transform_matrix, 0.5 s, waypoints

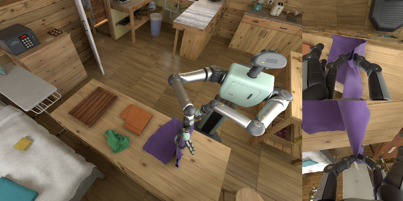R 664 -234 279, 49 9 -87, -3 100 8, 0, tips 0 -1 140, 23 103 128, 0 16 146, -23 105 127. L 300 -231 171, 0 -31 -95, -1 95 -31, 0, tips 0 8 145, 23 -78 145, 0 -9 148, -23 -78 145. Base. Camera 1087 -245 1312, -52 -30 -80, -52 86 2
right matrix: -0.871 -0.026 0.490 0.664 0.019 0.996 0.086 -0.234 -0.490 0.084 -0.868 0.279; gripper: 0.000; thumb: 0.000 -0.001 0.140; index: 0.023 0.103 0.128; middle: 0.000 0.016 0.146; ring: -0.023 0.105 0.127
left matrix: -1.000 -0.006 0.003 0.300 -0.007 0.950 -0.313 -0.231 -0.001 -0.313 -0.950 0.171; gripper: 0.000; thumb: 0.000 0.008 0.145; index: 0.023 -0.078 0.145; middle: 0.000 -0.009 0.148; ring: -0.023 -0.078 0.145
base: 0.000 0.000 0.000

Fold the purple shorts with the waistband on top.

right matrix: -0.871 -0.026 0.490 0.664 0.019 0.996 0.086 -0.228 -0.490 0.085 -0.867 0.280; thumb: 0.000 0.000 0.139; index: 0.023 0.103 0.129; middle: 0.000 0.005 0.141; ring: -0.023 0.105 0.126
left matrix: -1.000 -0.006 0.002 0.300 -0.006 0.950 -0.312 -0.225 0.000 -0.312 -0.950 0.171; thumb: 0.000 -0.016 0.132; middle: 0.000 0.028 0.125
base: 0.000 -0.005 0.000
